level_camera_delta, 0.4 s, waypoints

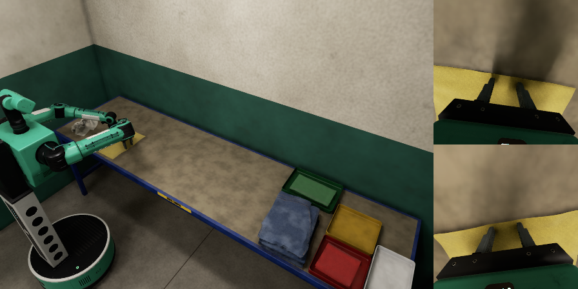R -678 1455 1785, 0 100 0, -57 0 -82, 50. L -789 1454 1858, 0 100 0, 57 0 82, 50. Base. Camera 1470, 0 63 78, 100 0 0

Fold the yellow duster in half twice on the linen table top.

R500502500500500500500 L500502500500500500500 B500500500
